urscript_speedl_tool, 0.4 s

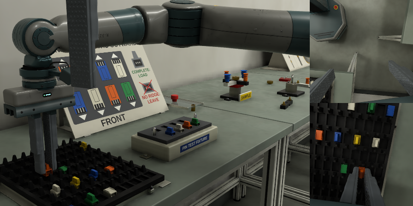R -223 304 687, 0 100 0, -67 -1 -74, 14. L -101 59 284, 0 100 0, -46 0 -89, 128. Base. Camera 344, 0 24 97, 100 0 0

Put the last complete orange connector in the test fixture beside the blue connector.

speedl(in_tool([0.005, -0.141, -0.112, 0.01, -0.01, 1.25]), a=5) # right
rq_move(238) # right
speedl(in_tool([0.000, 0.000, 0.000, 0.00, 0.00, 0.00]), a=5) # left
rq_move(0) # left
set_base([0.000, 0.000, 0.000])
